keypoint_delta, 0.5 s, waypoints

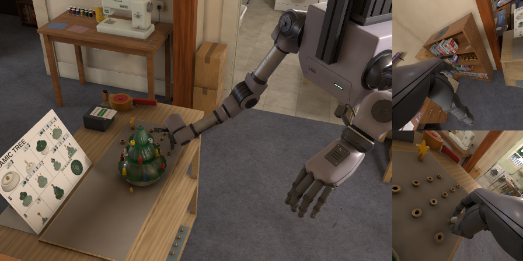R -65 1184 1471, -1 100 0, 2 0 100, 10, tips 15 29 125, 22 64 126, 5 44 74, -11 40 66, -27 38 59. L 275 617 610, 0 100 0, 88 0 48, 96, tips 15 12 123, 26 -105 124, 5 -106 125, -16 -106 122, -40 -102 103. Base. Camera 2083, 2 60 80, 100 -4 0

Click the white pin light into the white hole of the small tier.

R500500500500500510500500490t500509500i499490500m500500500r500500500l500500500 B500500500
